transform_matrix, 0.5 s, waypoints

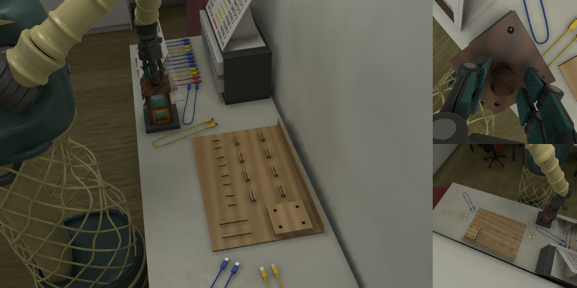R 496 147 1065, 0 0 -100, 53 -85 0, 44. Base. Camera 367 -1327 2068, 18 70 -70, 96 -29 -5
matrix: 0.846 0.534 -0.005 0.496 0.534 -0.846 0.002 0.147 -0.003 -0.004 -1.000 1.065; gripper: 0.044
base: 0.000 0.000 0.000

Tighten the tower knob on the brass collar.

matrix: -0.006 1.000 -0.005 0.495 1.000 0.006 -0.002 0.147 -0.002 -0.005 -1.000 1.066
